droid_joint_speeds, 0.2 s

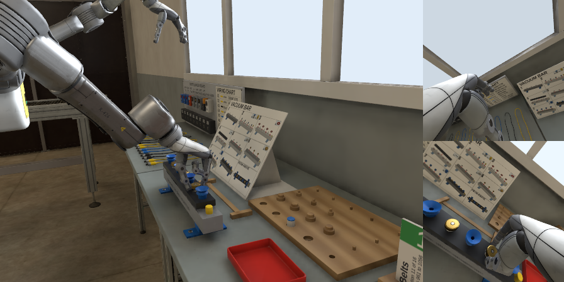R joints -1 101 -40 123 23 -33 87, 477 -526 93, 0 1 -100, 98 -20 0, 12, tips 15 30 134, 16 68 136, 7 48 68, -11 46 60. L joints 111 36 -67 69 -102 90 -124, 674 -30 506, 0 0 -100, -100 0 0, 104, tips 9 10 133, 25 -112 135, 6 -113 135, -11 -113 131. Torso joints 756. Camera 85 -1242 415, 51 82 -24, 84 -54 -5

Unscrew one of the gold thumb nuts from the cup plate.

[-0.01, 0.00, 0.00, -0.01, -0.01, 0.01, 0.00, 1.00, 0.000, 0.000, 0.000, 0.000, 0.000, 0.000, 0.000, 0.000, 0.000, 0.000, 0.000, 0.000, 0.00, 0.00, 0.00, 0.00, 0.00, 0.00, 0.00, 0.00, 0.000, 0.000, 0.000, 0.000, 0.000, 0.000, 0.000, 0.000, 0.000, 0.000, 0.000, 0.000, 0.000]
